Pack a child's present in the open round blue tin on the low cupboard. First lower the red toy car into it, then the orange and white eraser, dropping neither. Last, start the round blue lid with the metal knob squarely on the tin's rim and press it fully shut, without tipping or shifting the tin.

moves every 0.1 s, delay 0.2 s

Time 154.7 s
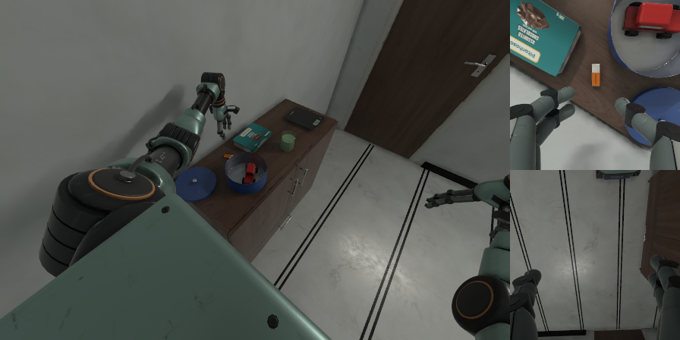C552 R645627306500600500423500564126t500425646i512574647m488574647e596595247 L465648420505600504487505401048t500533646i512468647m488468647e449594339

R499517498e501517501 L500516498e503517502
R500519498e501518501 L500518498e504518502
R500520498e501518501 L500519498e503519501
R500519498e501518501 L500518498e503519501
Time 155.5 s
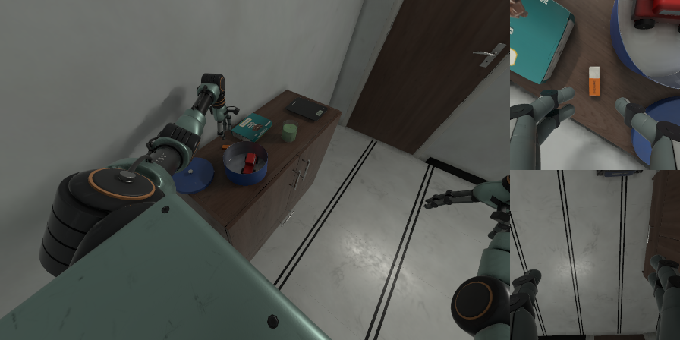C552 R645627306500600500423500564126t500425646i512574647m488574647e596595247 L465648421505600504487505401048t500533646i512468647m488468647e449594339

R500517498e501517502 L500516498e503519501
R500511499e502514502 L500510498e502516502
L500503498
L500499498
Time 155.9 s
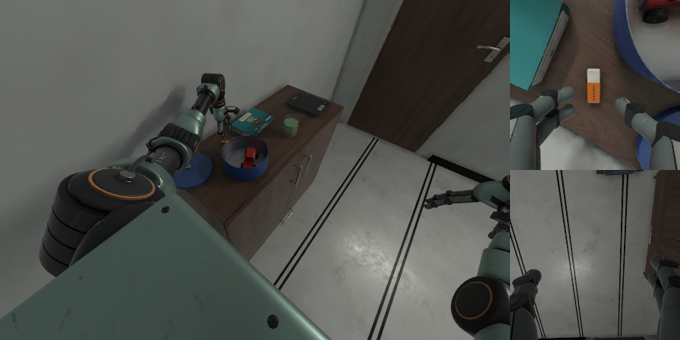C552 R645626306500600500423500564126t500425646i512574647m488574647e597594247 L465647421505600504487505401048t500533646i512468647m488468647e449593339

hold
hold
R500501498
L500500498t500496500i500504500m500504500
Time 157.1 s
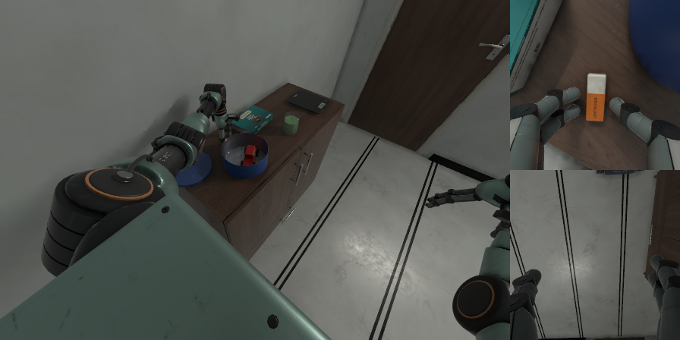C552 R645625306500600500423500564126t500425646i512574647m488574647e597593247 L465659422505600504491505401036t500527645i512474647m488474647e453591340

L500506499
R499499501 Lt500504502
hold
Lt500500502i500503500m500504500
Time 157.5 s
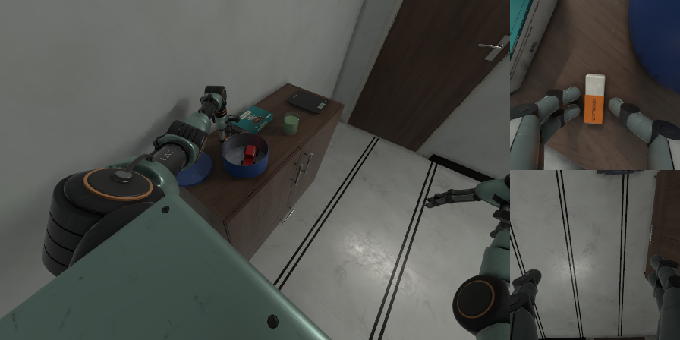C552 R645626306500600500423500564126t500425646i512574647m488574647e597593248 L465659423505600504491505401034t500526644i512474647m488474647e454591341

L500504498t500497501i500505500m500505500
L500503498t500497501i500505500m500505500
L500502499t500496500i500505500m500505500
L500501499t500495500i500505500m500505500
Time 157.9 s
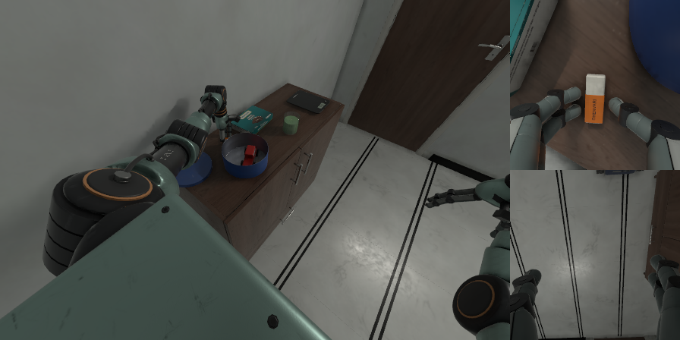C552 R645625306500600500423500564126t500425646i512574647m488574647e597593248 L465659422505600504491505400030t500525645i512477647m488477647e454591341

Li500505500m500505500
L500500499t500495500i500505500m500505500
Lt500495500i500505500m500506500
Lt500501500i500505500m500503500
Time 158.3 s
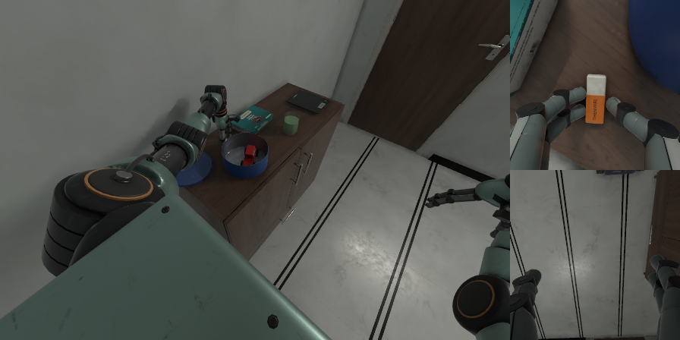C552 R645625306500600500423500564126t500425646i512574647m488574647e597593248 L465659422505600504491505401021t500521645i512483647m488483647e453592340

L499500499t500497499i500502499m500502499
Lt500493498i500504498m500504498
Lt500490496i500505497m500506497
L499499498t500490497
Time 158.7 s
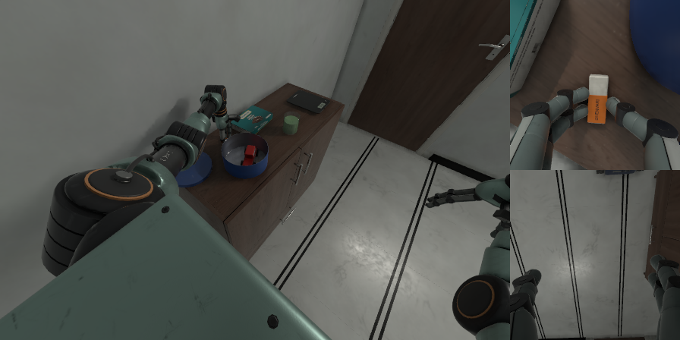C552 R645625306500600500423500564126t500425646i512574647m488574647e597593248 L465659422505600504491505401019t500521646i512485647m488485647e453591340

Li500506498m500506498
L500499498
hold
L500500498
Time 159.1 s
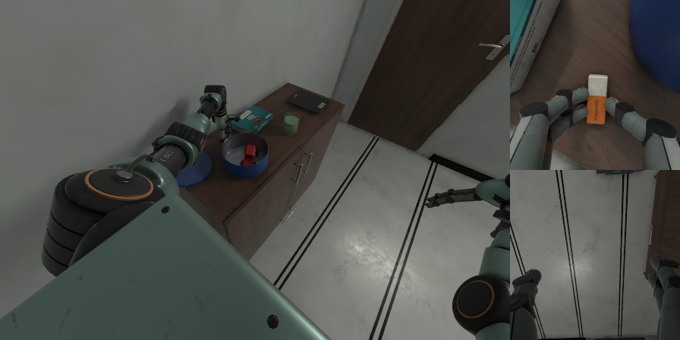C552 R645625306500600500423500564126t500425646i512574647m488574647e597593247 L465659422505600505491505401018t500520645i512485646m488485647e453592340

hold
hold
L500488498
L500475497
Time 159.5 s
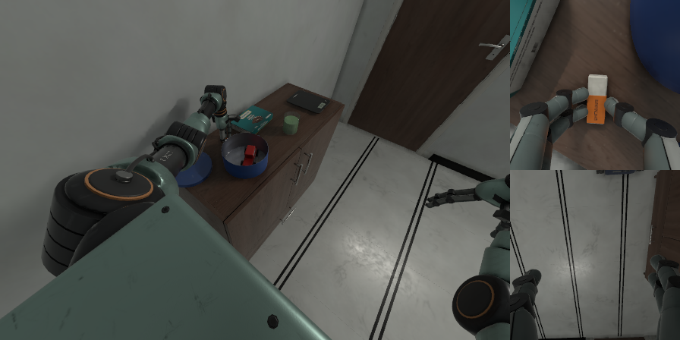C552 R645625306500600500423500564126t500425646i512574647m488574647e597593248 L465659422505600505491505401017t500520645i512485646m488485647e453592340

L500461495
L503454490500501500500
L506455480500502500500
L509463470500503499500
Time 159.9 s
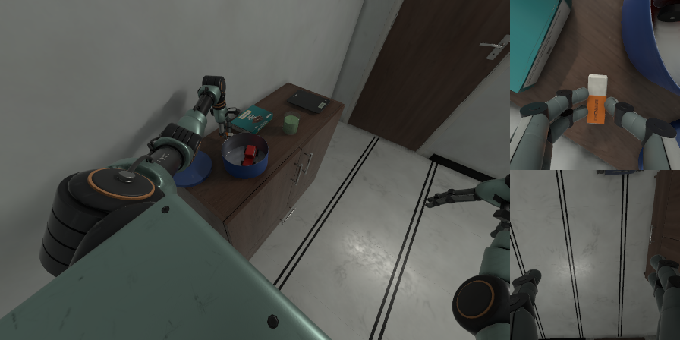C552 R645625306500600500423500564126t500425646i512574647m488574647e597593247 L465645420505600505491505401017t500520645i512485646m488485647e448593338

L512475461500503499500
L514486454499503500500
L515494454499503500500
L514498458
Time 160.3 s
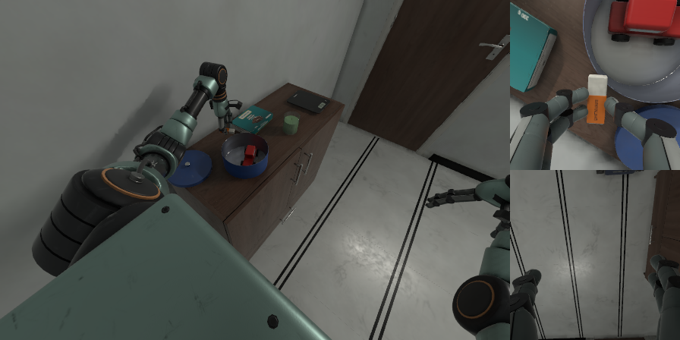C552 R645625306500600500423500564126t500425646i512574647m488574647e597593247 L471633405505600505486506401017t500520645i512485646m488485647e435598332

L511499467499501499500
L508499476
L504499486
L501499494499501500500
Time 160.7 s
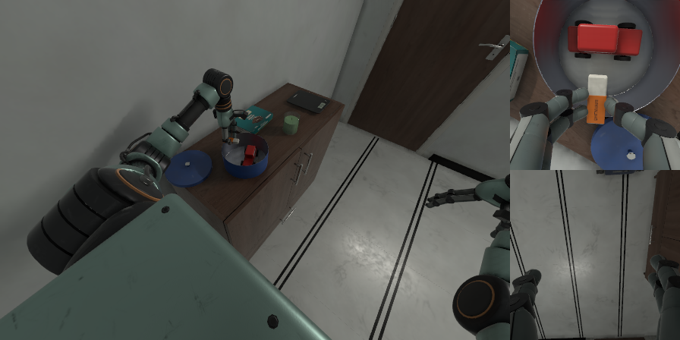C552 R645625306500600500423500564126t500425646i512574647m488574647e597593248 L476633391506600505484506401017t500520645i512485646m488485647e427599327

hold
hold
hold
hold
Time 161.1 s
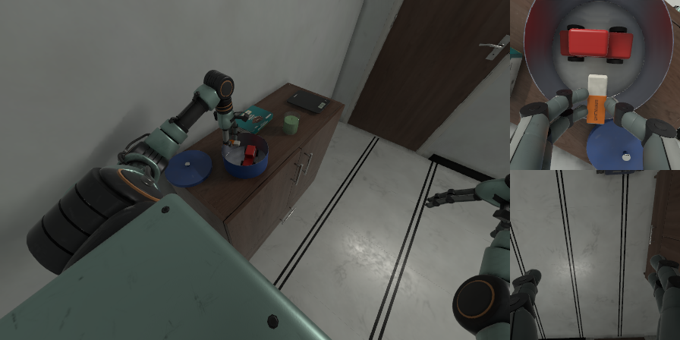C552 R645625306500600500423500564126t500425646i512574647m488574647e597593248 L476633390506600504483505402017t500520645i512485646m488485647e426599327

L500499499
hold
L500499499
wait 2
L501507499
L502516499
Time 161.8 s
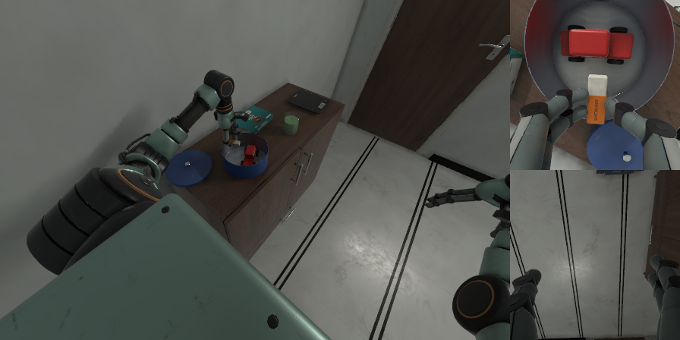C552 R645625306500600500423500564126t500425646i512574647m488574647e597593247 L476633390506600504483505402017t500520645i512485646m488485647e427600327

L502524499
L502528499
L501530499
L500529499
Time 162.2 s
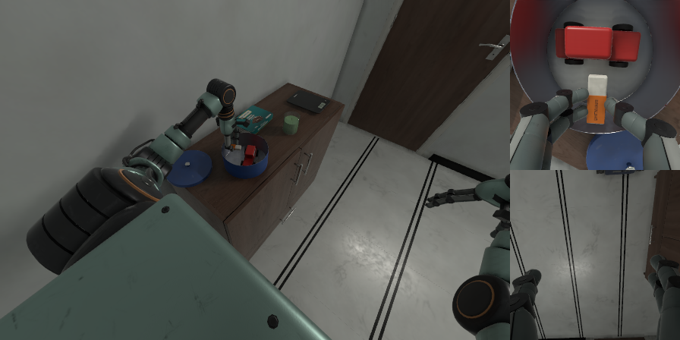C552 R645625306500600500423500564126t500425646i512574647m488574647e597593247 L477643390506600504483505402017t500520645i512485646m488485647e429604325

L499526498
L500522498
L500515499
L500508498
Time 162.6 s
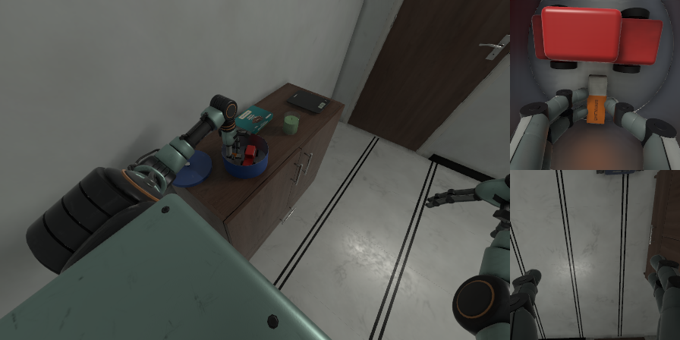C552 R645625306500600500423500564126t500425646i512574647m488574647e597593248 L477655390506600504483505402017t500520645i512485646m488485647e431608322

L499503498
hold
L500499499
hold
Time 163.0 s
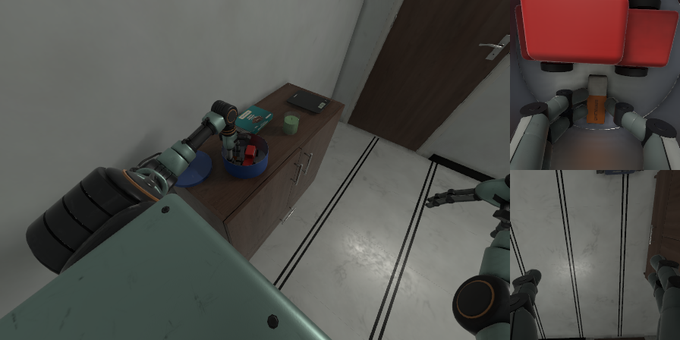C552 R645625306500600500423500564126t500425646i512574647m488574647e597593248 L477658390506600504483505402017t500520645i512485646m488485647e431609321

Lt500494498i500505498m500505498
L500498499t500498499i500502499m500502499
L500497499t500501500i500499500m500499500
Lt500502500i500498500m500498500
L500497498t500503500i500496500m500497500
L500496498t500504500i500496500m500496500
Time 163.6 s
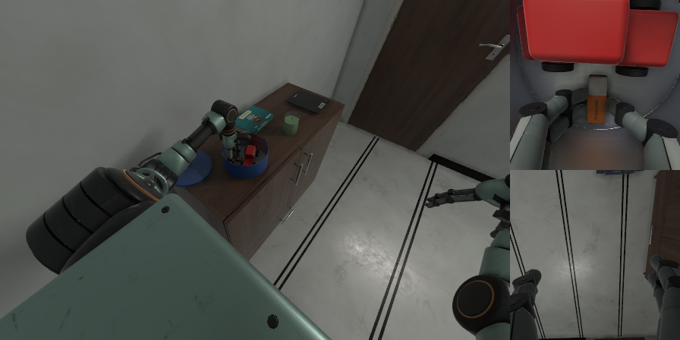C552 R645625306500600500423500564126t500425646i512574647m488574647e597593247 L477658390506600504483505402021t500521645i512483647m488483647e431609321

L500496498i500494500m500493500
L500495499t500501500
L500494499
L500495499
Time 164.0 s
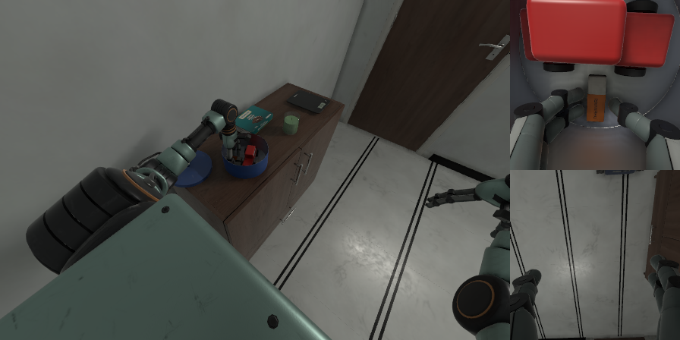C552 R645625306500600500423500564126t500425646i512574647m488574647e597593248 L477656390506600504483505402030t500525645i512478647m488478647e431609321

hold
hold
hold
R500498499 L500497498
R500494499e501493501 L500493498e501495500
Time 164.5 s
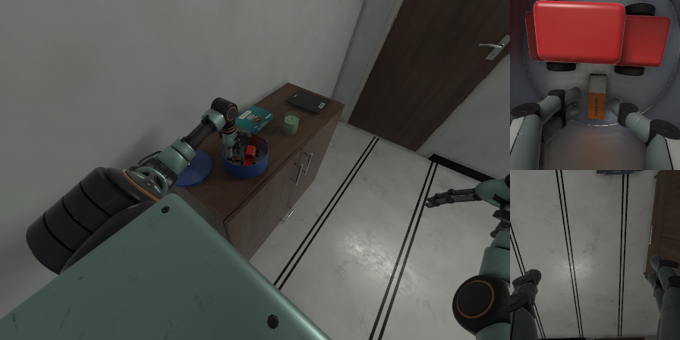C552 R645625306500600500423500564126t500425646i512574647m488574647e597593248 L477655391506600504483505402031t500525645i512477647m488476647e431609322

R500488498e501487501 L499487498e501489500
R500482498e501481501 L499482499e502483500
R499478498e501478501 L500477498e502481501
R500473498e501475502 L501473498e502479502
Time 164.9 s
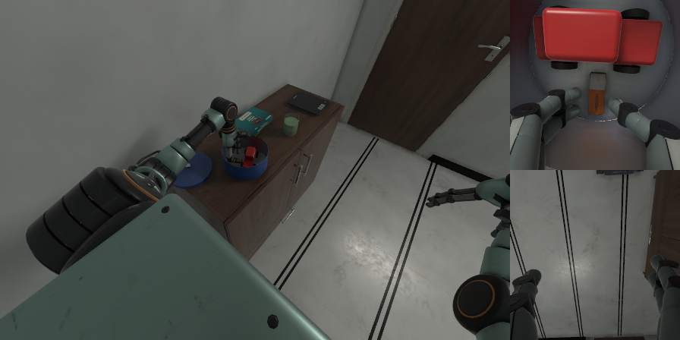C552 R645625306500600500423500564126t500425646i512574647m488574647e597593247 L477655390506600504483505402031t500525645i512477647m488476647e430608321

R500475498e501476501 L500475499e502479501
R500477498e501476501 L500477499e502479501
R500478498e501477501 L500477499e502479500
R500479498e501477501 L500478498e502480500
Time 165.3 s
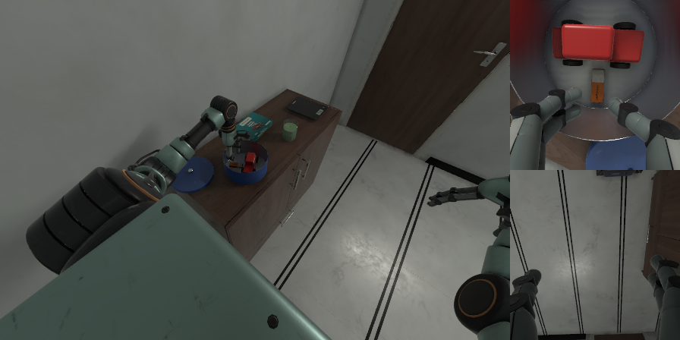C552 R645624306500600500423500564126t500425646i512574647m488574647e597592248 L477654390506600504483505402031t500525645i512477647m488476647e430608322

R500479498e500477501 L500478498e502480500
R499478498e500477501 L500477498e502480500
R499478499e501477501 L500477499e502480501
R500480499e501478501 L500479499e503481500
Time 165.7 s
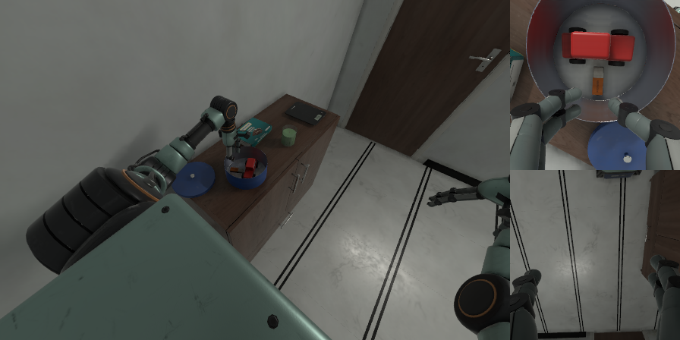C552 R645624306500600500423500564126t500425646i512574647m488574647e597592248 L477654390506600504483505402031t500525645i512477647m488476647e430608322

R500481498e501479501 L500481498e503482500
R500479498e501478501 L500479498e502481500
R500479498e501478501 L500479498e502481500
R500478498e501477501 L500478499e502480501
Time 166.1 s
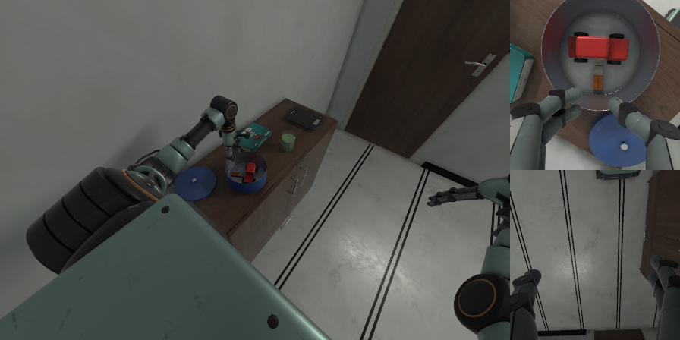C552 R645624306500600500423500564126t500425646i512574647m488574647e597592248 L477654390506600504483505402031t500525645i512477647m488476647e430608322

R500480498e501478501 L500479499e503481500
R500480498e500478501 L500479499e503481500
R500483498e500480500 L500483498e503482499
R500488498e500483500 L500487498e503485499
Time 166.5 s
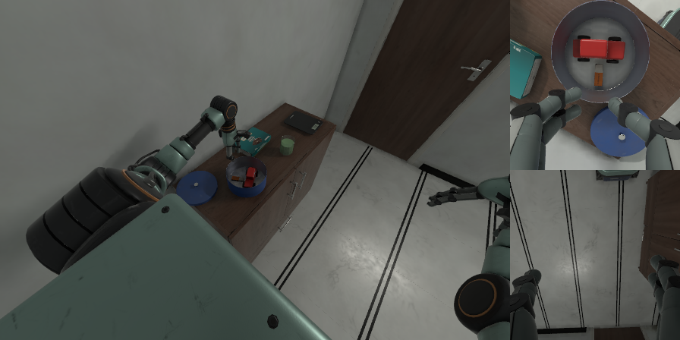C552 R645624306500600500423500564126t500425646i512574647m488574647e597592248 L477654390506600504483505402031t500525645i512477647m488476647e430608322

R499494498
hold
hold
hold
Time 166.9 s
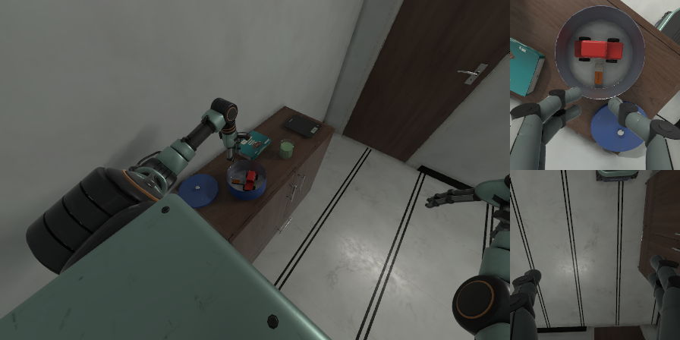C552 R645626306500600500423500564126t500425646i512574647m488574647e597593248 L477656390506600504483505402031t500525645i512477647m488476647e431609321

hold
L490501495
L478506492500501500500
L467511490500504501500
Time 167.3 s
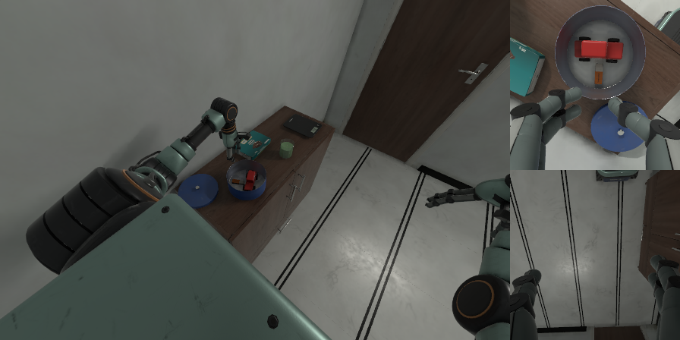C552 R644625306500600500423500564126t500425646i512574647m488574647e596593247 L476656390506600504483505402031t500525645i512477647m488476647e428608321

L459514488500505501500
L456515488499506501500
L455515488499507501500
L455516487499507502500
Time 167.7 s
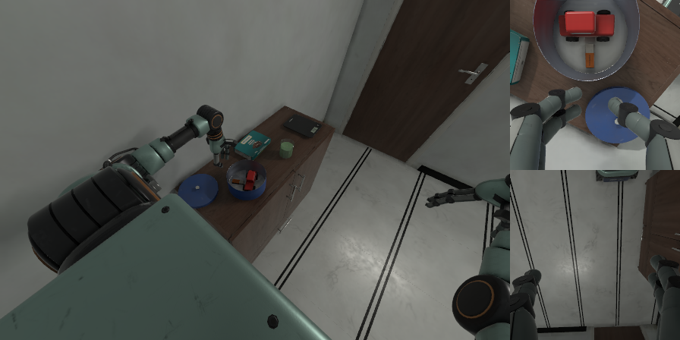C552 R645625306500600500423500564126t500425646i512574647m488574647e597593247 L460662386504600503476504403031t500525645i512477647m488476647e413598317

L457516487499507502500
L456519487499508502500
L460522488499507501500
L466525490499505501500
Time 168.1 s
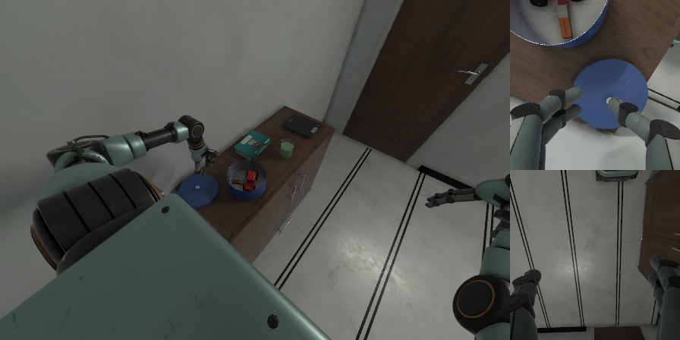C552 R645625306500600500423500564126t500425646i512574647m488574647e597593248 L441671380502600502465502406031t500525645i512477647m488476647e401583316

R500499498 L475524492500504501500
L485521494500503501500
L493517496
L499508498
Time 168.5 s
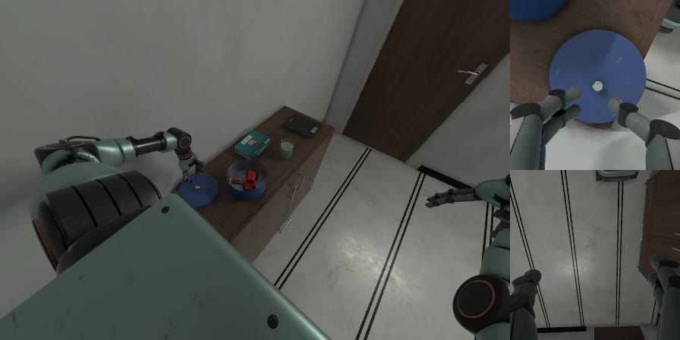C552 R645625306500600500423500564126t500425646i512574647m488574647e597593247 L429682377501600500459501409031t500525645i512477647m488476647e400586312

hold
L500498498
hold
hold
